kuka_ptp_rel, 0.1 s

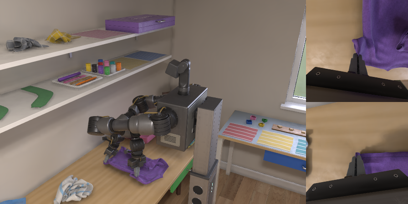R joints 73 -12 -109 67 -55 -30 -23, 539 120 41, 39 17 -91, 17 -98 -11, 3. L joints 81 12 -127 141 -72 -35 16, 258 182 69, 0 2 -100, -36 -93 -2, 3. Torso joints 775. Base. Camera -473 1421 1152, 42 -82 -38, -89 -46 2

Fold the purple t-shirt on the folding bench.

R: PTP_REL {A1 0.38, A2 1.65, A3 0.48, A4 2.18, A5 0.69, A6 0.15, A7 0.00}
R: GRIP(0.7)
L: PTP_REL {A1 1.60, A2 -2.87, A3 0.22, A4 0.70, A5 0.15, A6 1.61, A7 4.45}
L: GRIP(1.3)
